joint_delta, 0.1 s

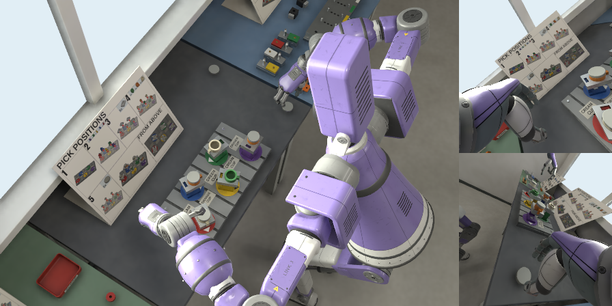R joints 87 92 -81 127 102 -41 -44, 352 -262 67, 0 0 -100, 41 91 0, 51, tips 15 14 124, 24 80 125, 6 80 125, -10 40 67. L joints 97 98 -68 120 83 -52 16, 440 391 182, 0 0 -100, -99 16 0, 53, tips 15 -13 124, 24 -80 125, 6 -81 125, -10 -40 66. Torso joints 395. Base. Camera 32 742 1623, 22 -40 -89, -85 -52 2

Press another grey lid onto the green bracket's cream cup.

R493493495494494509498501t500500501i500500500m500500500r500500500 L500500500500500500499501t500500500i500500500m500500500r500500500
